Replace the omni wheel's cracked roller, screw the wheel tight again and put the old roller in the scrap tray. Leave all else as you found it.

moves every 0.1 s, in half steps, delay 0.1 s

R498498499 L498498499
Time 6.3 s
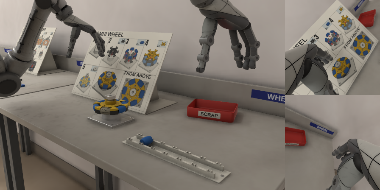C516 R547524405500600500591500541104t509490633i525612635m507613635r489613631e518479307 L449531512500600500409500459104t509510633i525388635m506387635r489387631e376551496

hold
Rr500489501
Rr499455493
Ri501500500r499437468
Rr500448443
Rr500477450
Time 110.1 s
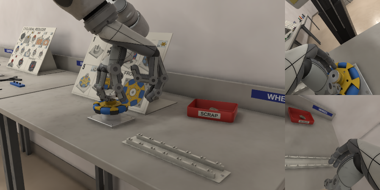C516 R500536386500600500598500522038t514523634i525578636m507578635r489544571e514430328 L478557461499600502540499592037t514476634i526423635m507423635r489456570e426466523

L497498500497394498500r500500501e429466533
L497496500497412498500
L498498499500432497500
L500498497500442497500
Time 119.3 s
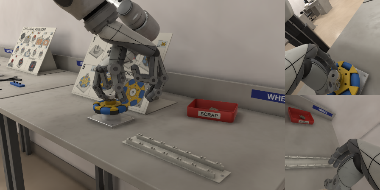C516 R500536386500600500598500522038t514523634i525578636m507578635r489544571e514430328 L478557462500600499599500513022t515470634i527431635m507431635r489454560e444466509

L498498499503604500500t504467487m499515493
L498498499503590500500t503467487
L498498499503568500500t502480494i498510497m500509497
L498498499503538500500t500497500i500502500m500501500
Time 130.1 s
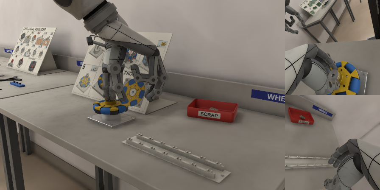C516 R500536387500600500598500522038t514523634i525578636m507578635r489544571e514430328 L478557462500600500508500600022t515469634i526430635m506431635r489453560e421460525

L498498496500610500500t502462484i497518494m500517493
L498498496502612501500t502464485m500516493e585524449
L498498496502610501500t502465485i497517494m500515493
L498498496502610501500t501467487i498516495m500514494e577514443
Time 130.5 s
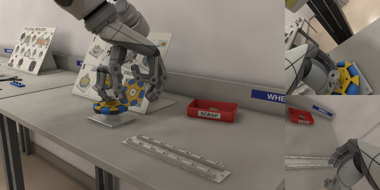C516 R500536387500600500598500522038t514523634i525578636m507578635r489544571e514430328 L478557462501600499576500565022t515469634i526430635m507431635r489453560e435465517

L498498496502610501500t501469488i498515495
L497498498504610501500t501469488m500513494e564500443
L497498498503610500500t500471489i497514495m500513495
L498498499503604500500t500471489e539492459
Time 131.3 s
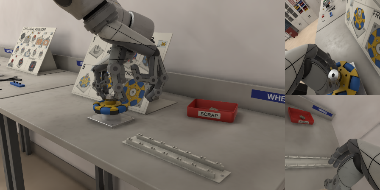C516 R500536386500600500598500522038t514523634i525578636m507578635r489544571e514431327 L478557461500600500585500447024t515469634i527429635m506430635r489453560e451465502

L497498500500466500500m501500500
L497500500500434500500t500500499m500499500e490508513
L500500500500410500500t500500499i500499500
Re502500501 L499498502500396500500t499503500i500496500m500496500e466506534
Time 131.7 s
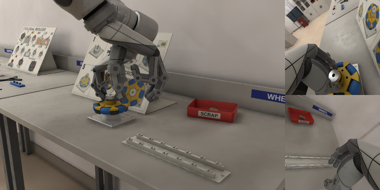C516 R500536386500600500598500522038t514523634i525578636m507578635r489544571e515430328 L478557461500600501599500486028t515472633i527428635m507428636r489453560e448465505

L497500500498390499500t499506500i499493500m500493499r500502505
R497496500 L497498500498390499500t499505501m500495500r500503507e445500548
L497498500498390499500t500502500i499499500m500498500r500503507
L497498500498390499500r500501505e430492552
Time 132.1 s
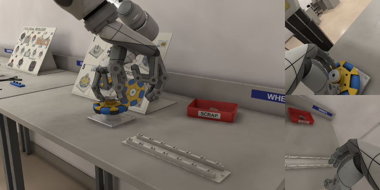C516 R500536386500600500598500522038t514523634i525578636m507578635r489544571e514430328 L478557461500600501580499560039t514477634i526421635m507422635r489457567e438465515

L497498500498390499500t500499500r500500504
L497498500498390499500e425482545
L496498502498390499500
L497496500497402498500e443458524
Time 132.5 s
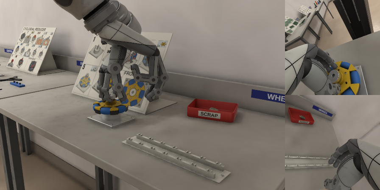C516 R500536387500600500598500522038t514523634i525578636m507578635r489544571e514430328 L478558462499600502513499599037t514476634i526423635m507422635r489457571e422461525

L496496499497428498500
L498498499500450497500
L500500497500458497500
L501500498500458497500
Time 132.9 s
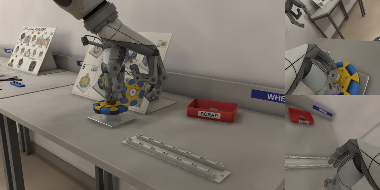C516 R500536387500600500598500522038t514523634i525578636m507578635r489544571e514430328 L478558462499600501470499595037t514476634i526423635m507422635r489457571e418452526

L498498499501458498500e506462489
L494496495500464500500
L492496491498470499500e454552530
L494500498498470499500e447570532
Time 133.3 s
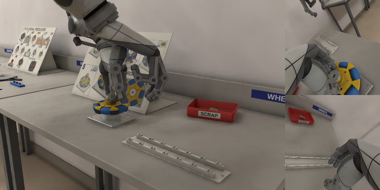C516 R500536386500600500598500522038t514523634i525578636m507578635r489544571e514430328 L478557461499600501446499584037t514476634i526423635m507422635r489457571e414452527

L496500499500470497500e452566526
L497500498500470497500
L498498499500470497500
L498500499498466499500t500499500i500502500m500502500
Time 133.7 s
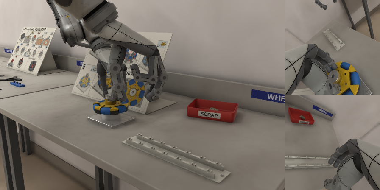C516 R500536387500600500598500522038t514523634i525578636m507578635r489544571e514430328 L478557462499600500429499570037t514476634i526423635m507423635r489457571e404464532

L498500499498452499500t501495500i500505500m500505500
L498500499501444498500t501492500m500505500
L498498499501460498500t501496500i500505500m500505500
L500498497501488498500t500501500i500505500m500505500
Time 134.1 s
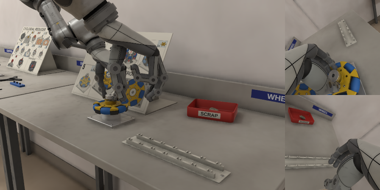C516 R500536387500600500598500522038t514523634i525578636m507578635r489544571e514430328 L477557462499600500410499543027t515471634i526428635m507428635r489457571e398477534

L499500494501526498500t501490497i499505498m500505498
L498500496500552500500t503468489i497514495m499513494r500500497e531434496
L498498499500558500500t507452476i496522491m499521489
L500496497500552500500t507450473i497524491m499523489r500500497
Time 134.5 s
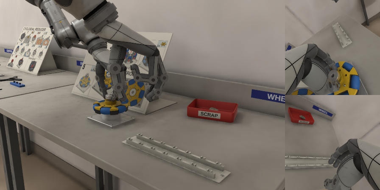C516 R500536387500600500598500522038t514523634i525578636m507578635r489544571e514430328 L477558462500600500425500566022t515469634i525430635m507430634r489456569e402467533

L500496497500548500500t507450472i497525490m499524488r500500497
L498498493499548502500t507451473r500500497e588394454
L501498498502542501500t506453475i495523491m496523489r500500497e585404449
L500498497503536500500t505457480i496519493m494520491r500499497e546460473
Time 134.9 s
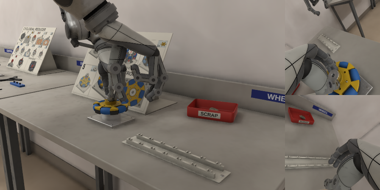C516 R500536387500600500598500522038t514523634i525578636m507578635r489544571e514430328 L478558462500600500451500587022t515468634i527431635m509430634r489456565e416449526

L498498496502532501500t504464485i496516494m497516493r500499497
L500498497500532503500t503469488i497515495m502512495r500499497
L500498497499534502500t502473490i497513496m502511496
L498498496500534500500t502474491i498512496m501510496r500499498
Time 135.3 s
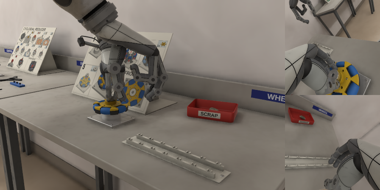C516 R500536387500600500598500522038t514523634i525578636m507578635r489544571e514430328 L478558462500600500473500596022t515469634i526430635m506431635r489455561e417453526

L498498496502532501500t502473491i497513496m500511496
L498498496502548501500t503471489i497515495m500513494r499498499
L498498496502578501500t503468488m500514494
L498498496499600502500t503467487i497516495
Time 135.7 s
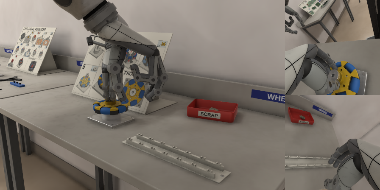C516 R500536387500600500598500522038t514523634i525578636m507578635r489544571e514430328 L478557462501600501510499600022t515469634i526430635m507430635r489453560e420461526

L498498496500610503500t504464485i497518494m499516493e577538459
L498498496502612501500t503464485e589522447
L498498496502610501500t503465485
L498498496502610501500t503465485e577512443
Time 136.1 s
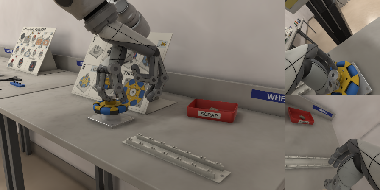C516 R500536387500600500598500522038t514523634i525578636m507578635r489544571e514430328 L478558462501600499577500563022t515469634i526430635m506431635r488453560e435467517

L497498498502610501500t503465486i497517494
L497498498504610501500t503465486m500515494e563500445
L497498498504610501500t503466486m500514494e558486444
L497498498503602500500t503467486
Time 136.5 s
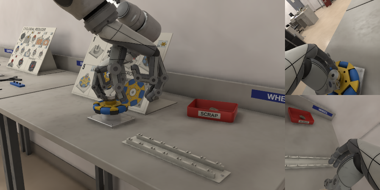C516 R500536386500600500598500522038t514523634i525578636m507578635r489544571e514430328 L478558462500600499599500490022t515469634i526430635m506431635r488453560e447466506

L497498498503586500500t502468487i497516494e530492468
L498498499503560500500t501483495i498508498m500507498
L498498499503532500500t500500501i500501500m500501500
L497498500500498500500t500501500i501500500m500499500
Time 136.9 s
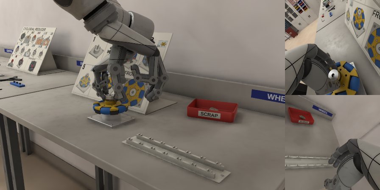C516 R500536386500600500598500522038t514523634i525578636m507578635r489544571e514430328 L478557461500600500585500447024t515470634i526429635m505430635r488453560e451464502

L497498500500462500500i500500499
L498500499500430500500t500500499i500499499m500499499e486504515
L498498499501408498500i499499500m500499500
L497498500500396500500t499504499i499496500m500495500
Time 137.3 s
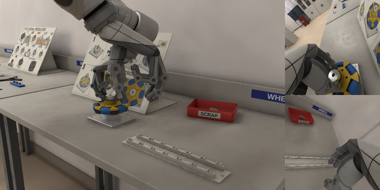C516 R500536386500600500598500522038t514523634i525578636m507578635r489544571e514430328 L478558461500600500599500488027t515471634i527427635m505428635r488453560e448465505

L496498502500392500500t499506500i499494501m501494501r500502505e453510545
L499498502498390499500i499494500m501496500r500501505e449502547
L499498502498390499500t500502500i500498500r500501506
L499498502497390500500i500501500r501501506e430494552
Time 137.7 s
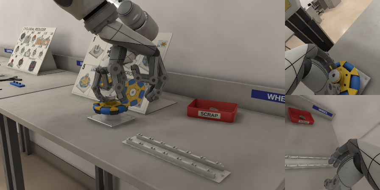C516 R500536386500600500598500522038t514523634i525578636m507578635r489544571e514430328 L478557461500600501578499562038t514477634i525421635m506423635r488454565e437465515

L496498502498390499500t500499500
L497498500498390499500r500502504e426476544
L497498500498390499500r500501502
L497498500498406499500
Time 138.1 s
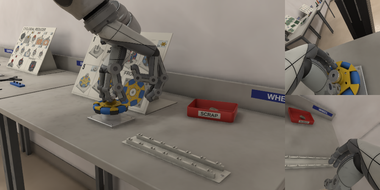C516 R500536387500600500598500522038t514523634i525578636m507578635r489544571e514430328 L478558462499600501511499599037t514476634i526423636m506423635r489457571e422460525

L496498499497432498500e466464512
L497498498498452496500
L500498497500458497500
L498498499501460498500
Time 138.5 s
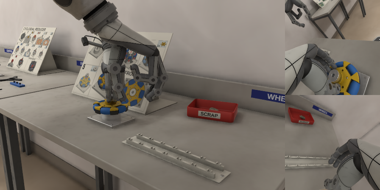C516 R500536387500600500598500522038t514523634i525578636m507578635r489544571e514430328 L478558462499600500469500595037t514476634i525423636m506423635r489457571e418451525

L498498499501462498500e512456484
L495496496500468500500
L492498491498472499500e461544528
L494500495498474499500
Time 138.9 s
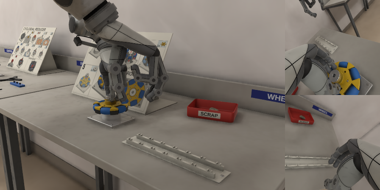C516 R500536386500600500598500522038t514523634i525578636m507578635r489544571e514430328 L478557461499600501447499585037t514476634i525423636m506423635r489457571e416449526

L496502499500474497500
L497500500500474497500e452564526
L498500499500472497500e464550518
L500498497500472497500
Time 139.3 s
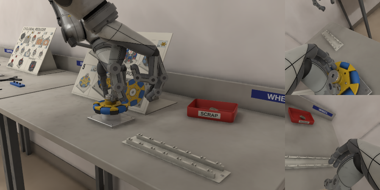C516 R500536387500600500598500522038t514523634i525578636m507578635r489544571e514430328 L478557462499600500432500573037t514476634i525423636m506423635r489457571e406461531

L498500499500472500500i500502500
L498500499500460500500t501497501i500505500m500504501
L498500499501446498500t501493501i500505500
L498498499500456497500t501494500i500506500m500505500
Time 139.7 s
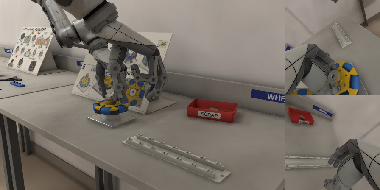C516 R500536387500600500598500522038t514523634i525578636m507578635r489544571e514430328 L478558462499600500414499550030t515473634i526427636m506426636r489457571e400473533

L498498496500478497500t501495500i500505500m500506500
Lt501491498i500504499m500504499
L500498497t503471489i498513495m500512494r500500498
L498498499500500500500t506455479i497521492m499519490r500500497
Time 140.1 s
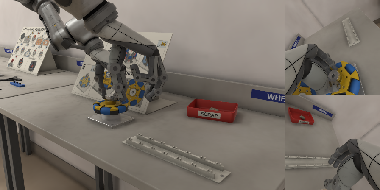C516 R500536387500600500598500522038t514523634i525578636m507578635r489544571e514430328 L478558462500600500409500542024t515470634i526430635m507430635r489457571e398477534

Lt506454477i497522491m499520490r500500497
L500498497500502500500t507451473i496525490m499522489r500500497
L501498496500526500500t506453474i495524490r500500497
L501498496502550501500t505457479i495521492m500519491r500500497
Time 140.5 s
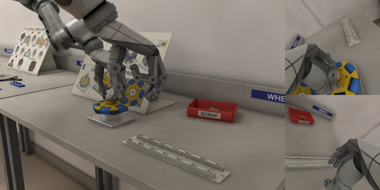C516 R500536387500600500598500522038t514523634i525578636m507578635r489544571e514430328 L477558462500600500412500547021t516468634i526430635m504431634r489456566e398475534

L502498497500552500500t504462482i497519492m502517492r500499497e539428492
L502498497500542500500t503466485i499517494m502514494r500499497
L501498496500536500500t503468487i499516495m502513495r500499497
L500498497500534500500t502470489i498513496m501511496r500499497e543442483
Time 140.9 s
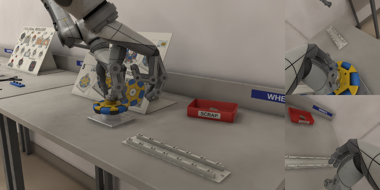C516 R500536387500600500598500522038t514523634i525578636m507578635r489544571e514430328 L477558462500600500432500573022t515469634i526431635m506431634r489455563e406462532

L501498496500532500500t502471489
L499498494500532500500t502473490i497512496m500511496r500499499e565428464
L498498493502532501500t502471489i497513496r500499499e586406445
L503500500503530500500t503468488i497514495m499513495e572434452
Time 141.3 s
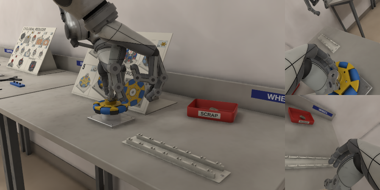C516 R500536387500600500598500522038t514523634i525578636m507578635r489544571e514430328 L477558462500600499450501587022t515469634i526431635m507431634r489454560e417448525

L501498498503532500500t503465485i497516494m500514494e529492485
L498498496502534501500t503463484i497518494m500515494
L500498497500534503500t504462483i497519493m500516493
L500498497499534502500t504461482
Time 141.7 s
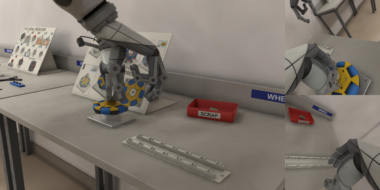C516 R500536387500600500598500522038t514523634i525578636m507578635r489544571e514430328 L478558462500600500471500596022t515469634i526430635m507431634r489454560e418451525

L499498494500534500500t504462483
L499498494500534500500t503463483
L498498496502558501500t503464484i496518493m499515493
L498498496502590501500t503464485i496517494m499514494
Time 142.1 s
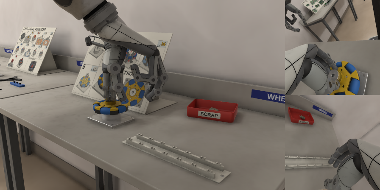C516 R500536387500600500598500522038t514523634i525578636m507578635r489544571e514430328 L478558462500600500500500600022t515469634i526431635m506431634r489454560e420459526

L498498496500608500500t503465485i497517494e574540463
L499498494500614500500t503464484m500515494
L499498494500604500500t503464485
L498498496502584501500t503467487i497516495m500513495e565510454
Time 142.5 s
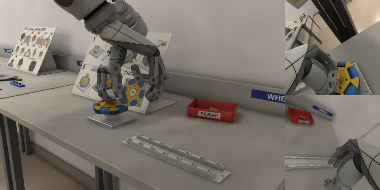C516 R500536387500600500598500522038t514523634i525578636m507578635r489544571e514430328 L478558462501600499570500572022t515469634i526431635m506431634r489454560e433466518

L498498496502556501500t501484496i498507498m500506498
L498498496502528501500t500501500i499500500m500501500
L497498498502490501500i500499500m500499500
L498498499500456500500
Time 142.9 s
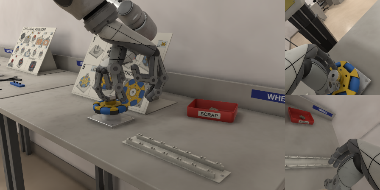C516 R500536386500600500598500522038t514523634i525578636m507578635r489544571e514430328 L478558462500600500583500556026t515472634i526429635m505430635r489454560e438466515

L498498499500430500500t500499500i500499500m500499500e456496531
L498498499500416500500t500500499i500499500m500498500
L497498500500410500500t499505499i500494500m500494500r500501502e438486538
L497498500498408499500m501494500r500501506e439474534
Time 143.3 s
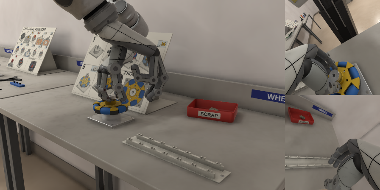C516 R500536386500600500598500522038t514523634i525578636m507578635r489544571e514430328 L478558461499600501541499591030t515473634i526426635m505427634r489454560e428464522

L497496500498406499500t499504500r500501507
L498496499500408497500t500501501i500499500m501499501r500501506
L498498499500424497500t500499501r500501505e467456510
L497498498498448496500r500501504
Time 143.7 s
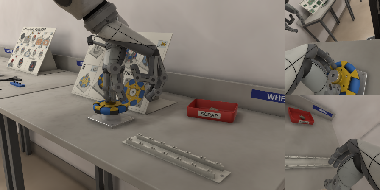C516 R500536387500600500598500522038t514523634i525578636m507578635r489544571e514430328 L478558462499600501479499598038t514477634i526422635m506423635r489456569e418455526

L498498499500462497500
L500498500501464498500m500499500
L498498499498466499500e498478496
L493498492498464499500t500497500i499502500m500503500
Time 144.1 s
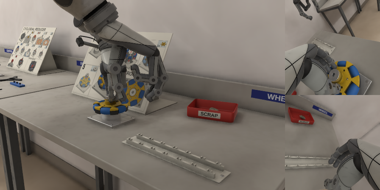C516 R500536386500600500598500522038t514523634i525578636m507578635r489544571e514430328 L478558462499600501454499589037t514476634i526422635m507423635r489456571e418448525

L493500492498454499500t501495500i499506500m500505500
L496498499500448497500t501495500i500505500m500505500
L499498504500462497500t500499500i500505500m500505500
Lt500501500i500505500m500505500
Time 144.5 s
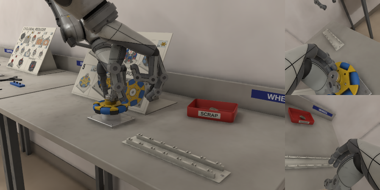C516 R500536387500600500598500522038t514523634i525578636m507578635r489544571e514430328 L477557462499600500429499571028t515472634i526428635m507428636r489456571e404466532

L501500496500520497500t501491498i499504499m500505498
L496502495500548500500t503469490i498513496m500513494r500500498
L497498498500546500500t506452477i497521491m499521489r500500497e593382451
L502496501500532500500t507448472i497523490m499524487r500500497e583398448
